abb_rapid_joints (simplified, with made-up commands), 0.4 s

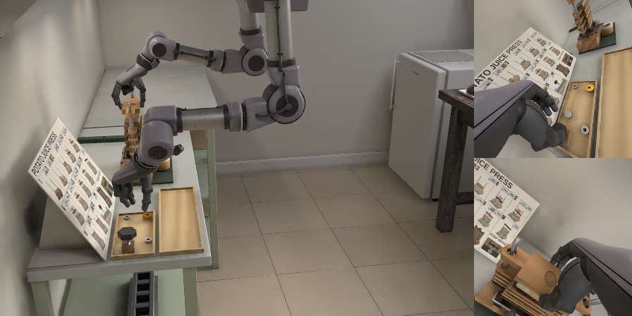R joints -13 5 119 3 -69 4, 402 -292 251, -1 0 -100, 100 -2 -1, 52, tips 15 12 124, 23 79 125, 5 79 126, -12 43 56, -28 40 51. L joints -10 5 100 32 -64 -51, 381 219 132, 0 0 -100, -71 71 0, 36, tips 15 -21 124, 23 -72 125, 5 -72 125, -11 -40 66, -27 -38 59. Torso joints 710. Base. Camera 302 1491 757, -13 -92 -37, -99 15 -2
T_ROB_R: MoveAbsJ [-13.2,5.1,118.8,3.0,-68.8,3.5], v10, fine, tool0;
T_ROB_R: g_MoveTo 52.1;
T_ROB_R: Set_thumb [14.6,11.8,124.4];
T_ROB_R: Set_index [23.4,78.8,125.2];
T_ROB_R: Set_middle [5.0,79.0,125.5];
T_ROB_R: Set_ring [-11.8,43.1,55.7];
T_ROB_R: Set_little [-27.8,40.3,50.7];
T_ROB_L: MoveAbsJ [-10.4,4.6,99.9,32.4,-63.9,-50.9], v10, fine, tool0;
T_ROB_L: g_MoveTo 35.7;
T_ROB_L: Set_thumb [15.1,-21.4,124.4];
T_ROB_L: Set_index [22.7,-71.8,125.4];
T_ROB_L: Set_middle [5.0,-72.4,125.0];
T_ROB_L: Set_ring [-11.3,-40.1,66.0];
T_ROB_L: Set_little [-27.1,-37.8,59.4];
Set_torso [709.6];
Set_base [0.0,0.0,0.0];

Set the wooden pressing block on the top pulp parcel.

T_ROB_R: MoveAbsJ [-13.9,4.9,114.7,2.9,-64.1,3.2], v80, fine, tool0;
T_ROB_R: g_MoveTo 37.4;
T_ROB_R: Set_thumb [17.7,41.9,118.4];
T_ROB_R: Set_index [22.4,63.0,122.4];
T_ROB_R: Set_middle [5.0,64.0,121.5];
T_ROB_R: Set_ring [-11.7,43.2,55.7];
T_ROB_R: Set_little [-27.6,40.4,50.7];
T_ROB_L: g_MoveTo 36.2;
T_ROB_L: Set_thumb [15.2,-20.7,124.4];
T_ROB_L: Set_index [22.8,-72.0,125.4];
T_ROB_L: Set_middle [5.0,-72.6,125.0];
T_ROB_L: Set_ring [-11.3,-40.0,66.4];
T_ROB_L: Set_little [-26.9,-38.0,59.6];
Set_base [0.0,-0.1,0.0];
